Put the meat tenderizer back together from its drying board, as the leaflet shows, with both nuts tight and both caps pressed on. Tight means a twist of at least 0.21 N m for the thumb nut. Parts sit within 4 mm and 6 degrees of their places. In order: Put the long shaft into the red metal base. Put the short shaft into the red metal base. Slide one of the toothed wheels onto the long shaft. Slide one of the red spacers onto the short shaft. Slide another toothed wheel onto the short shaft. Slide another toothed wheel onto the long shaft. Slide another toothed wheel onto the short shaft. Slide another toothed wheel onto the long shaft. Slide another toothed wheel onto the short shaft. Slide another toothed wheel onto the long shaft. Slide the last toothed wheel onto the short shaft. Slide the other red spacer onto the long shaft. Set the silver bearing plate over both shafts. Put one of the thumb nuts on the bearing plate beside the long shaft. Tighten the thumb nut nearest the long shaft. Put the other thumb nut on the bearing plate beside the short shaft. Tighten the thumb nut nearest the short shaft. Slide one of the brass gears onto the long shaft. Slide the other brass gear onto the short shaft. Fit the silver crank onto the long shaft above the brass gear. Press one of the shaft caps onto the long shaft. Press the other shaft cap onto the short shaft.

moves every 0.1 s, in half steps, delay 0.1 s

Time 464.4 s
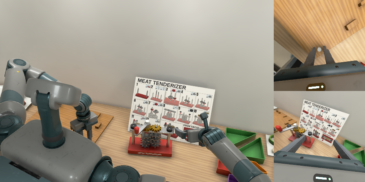C534 R570737523486555583599500516128e601694385 L444790548500600500576500565034e367694571

hold
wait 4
L498496499
L498494499
L498484499
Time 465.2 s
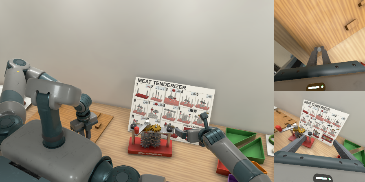C534 R570737523486555583599500516128e601694385 L444790548500600500576500565018e367694571

L498476499
L498464499
L500456500
L504444501
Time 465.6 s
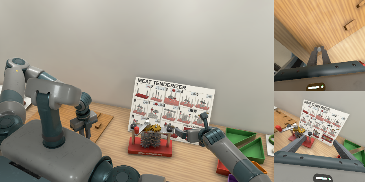C534 R570737523486555583599500516128e601694385 L444787548500600500576500565018e367693570

L512432499
L525422500500502500500
L539414498
L554412500500504500500
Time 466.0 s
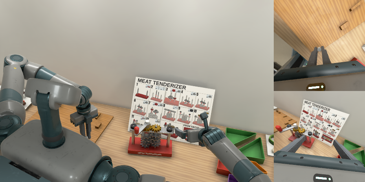C534 R570737523486555583599500516128e601694385 L446778548500600500576500565018e367688570

L566412499500506500500e566444505
L582414497500506500500
L592416496500506500500
L598422495500506500500
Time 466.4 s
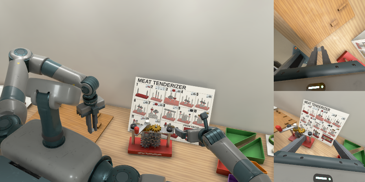C534 R570737523486555583599500516128e601694385 L456764548500600500578500563018e375679571

L600424494500508500500
L600422494500508500500
L602422495499508498500e598454488
L605422497501506498500
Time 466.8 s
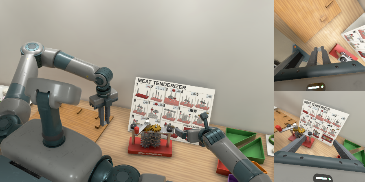C534 R570737523486555583599500516128e601694385 L471752548499600500580501560018e391672571

L607426496501506498500
L604434495
L602444493500506500500
L602460493
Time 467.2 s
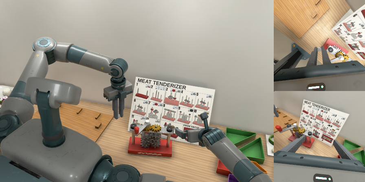C534 R570737523486555583599500516128e601693385 L488741547500600500582500558018e406665568

L600474494
L602486493501504498500
L600490496
L601494498
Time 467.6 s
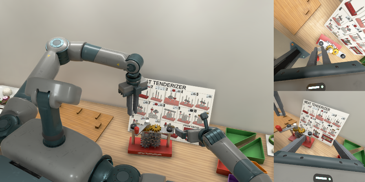C534 R570737523486555583599500516128e601693385 L505736547499600499583501556018e422664564

L599496500
L591500499501502498500
L580506497
L565514495
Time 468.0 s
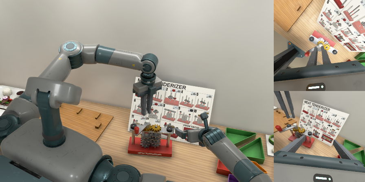C534 R570737523486555583599500516128e601693385 L521735547499600500584501555018e436665559

L553522496
L539530498e546520477
L526534497
L514540498
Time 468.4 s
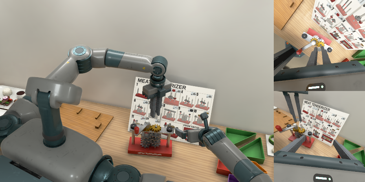C534 R570737523486555583599500516128e601694385 L530738546500600500584500554018e445668555

L505540497
L499542498
L497540497
L498534499
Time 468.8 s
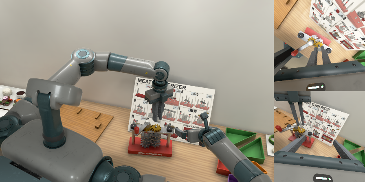C534 R570737523486555583599500516128e601694385 L532745546500600500584500554018e447671555

L498528499
L498520499
L498516499
hold
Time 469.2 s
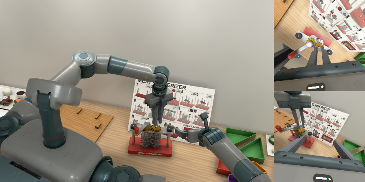C534 R570737523486555583599500516128e601694385 L533750546500600500584500554018e448674555

hold
hold
hold
L495498497
hold
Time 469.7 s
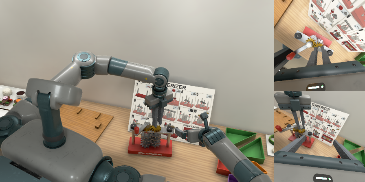C534 R570737523486555583599500516128e601694385 L533751546500600500584500554018e448675555

L493500498
L493500498
L493502498
L494504500
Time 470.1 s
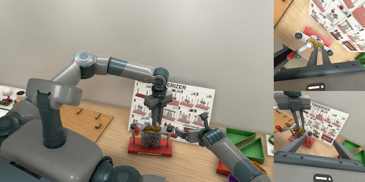C534 R570737523486555583599500516128e601694385 L532752546500600500584500554018e448675556

L496506499
L496506499
L496506499
hold
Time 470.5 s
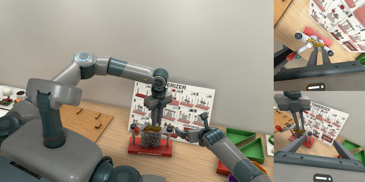C534 R570737523486555583599500516128e601694385 L532753546500600500584500554018e447676556

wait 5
L498500499
L498502499
L499504498
L499504498
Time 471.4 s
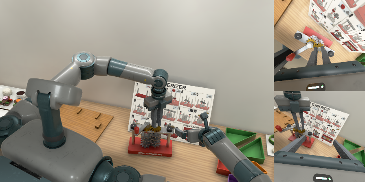C534 R570737523486555583599500516128e601694385 L532753546500600500584500554018e447676556

L498506499
L498506499
L496506499
L498504501
